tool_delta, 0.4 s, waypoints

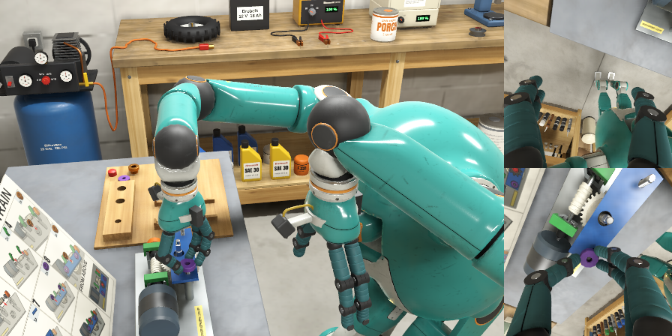R -122 642 755, 0 100 0, 66 0 75, 20, tips 0 -19 145, 12 17 146, -12 19 146. L 98 514 565, 0 100 0, -41 0 91, 126, tips 0 75 145, 12 -74 147, -12 -74 147. Base. Camera 742, 0 51 86, 100 1 0

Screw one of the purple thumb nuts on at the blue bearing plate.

R499500506500500500485t500510496i500490497m500492497
